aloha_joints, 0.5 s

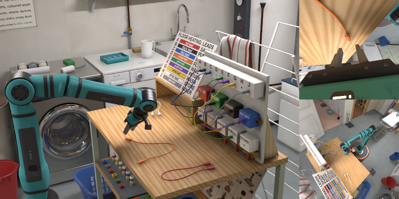R joints 19 -6 115 28 93 -129, 514 -49 60, -16 55 -82, -96 -28 0, 40. Camera -379 -1627 932, 50 78 -37, 83 -56 -4
[0.339, -0.107, 2.001, 0.490, 1.623, -2.260, 0.36]

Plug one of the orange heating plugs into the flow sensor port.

[0.386, -0.013, 2.022, 0.607, 1.772, -2.398, 0.26]
